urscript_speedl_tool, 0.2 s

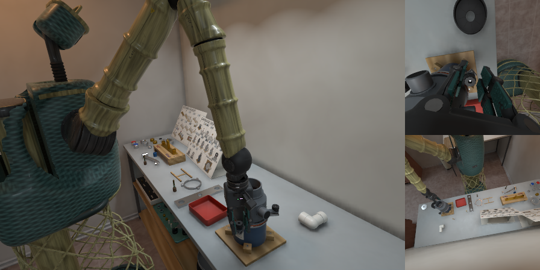R 83 517 618, 2 100 4, -100 3 -7, 32. Base. Camera 667, -2 32 95, 100 7 0

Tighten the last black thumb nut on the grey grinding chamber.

speedl(in_tool([-0.002, -0.032, 0.000, -0.01, -0.01, -2.25]), a=5)
rq_move(182)
set_base([0.000, 0.000, 0.00])
